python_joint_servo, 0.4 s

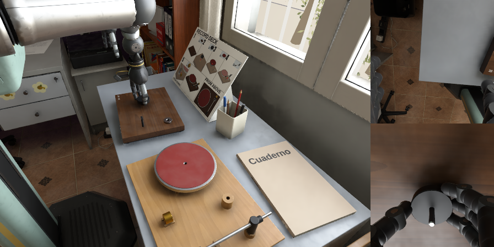R joints 89 -14 -112 75 -67 3 90, 455 141 71, 3 1 -100, 0 100 1, 49, tips 0 -35 144, 23 20 146, 0 32 146, -23 25 146. L joints -29 123 7 119 -54 13 -136, 418 433 194, 0 0 -100, 0 -100 0, 126, tips 0 76 145, 23 -74 147, 0 -74 147, -23 -74 147. Torso joints 728. Base. Camera 259 -687 592, 34 70 -63, 90 -44 0
right.servo_j([1.550, -0.238, -1.962, 1.313, -1.177, 0.047, 1.572])
right.gripper.move(0.049)
right.move_thumb(0.000, -0.035, 0.144)
right.move_index(0.023, 0.020, 0.146)
right.move_middle(0.000, 0.032, 0.146)
right.move_ring(-0.023, 0.025, 0.146)
left.servo_j([-0.504, 2.149, 0.124, 2.071, -0.944, 0.235, -2.378])
left.gripper.move(0.126)
left.move_thumb(0.000, 0.076, 0.145)
left.move_index(0.023, -0.074, 0.147)
left.move_middle(0.000, -0.074, 0.147)
left.move_ring(-0.023, -0.074, 0.147)
torso.move(0.728)
base.move(0.000, 0.000, 0.000)

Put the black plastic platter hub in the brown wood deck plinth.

right.servo_j([1.530, -0.246, -1.976, 1.290, -1.166, 0.039, 1.561])
right.gripper.move(0.034)
right.move_thumb(0.000, -0.006, 0.135)
right.move_index(0.023, 0.006, 0.142)
right.move_middle(0.000, 0.015, 0.142)
right.move_ring(-0.023, 0.008, 0.141)
left.servo_j([-0.507, 2.150, 0.126, 2.068, -0.942, 0.236, -2.378])
